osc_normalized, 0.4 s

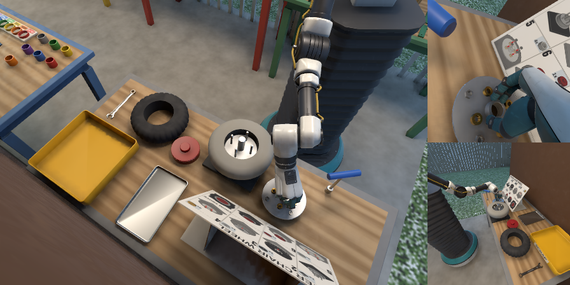R 618 -300 56, 0 0 -100, 97 24 0, 26, tips 16 25 124, 24 64 126, 6 68 126, -10 43 55, -21 42 51. Base. Camera 921 -519 887, -51 -3 -86, -3 100 -1

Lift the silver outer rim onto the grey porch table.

[0.000, 0.003, -0.001, 0.000, 0.000, 0.000, 0.12, -0.010, -0.093, 0.006, 0.007, 0.093, -0.001, 0.000, 0.082, 0.006, 0.006, -0.008, 0.023, 0.002, -0.011, 0.010, 0.000, 0.000, 0.000]
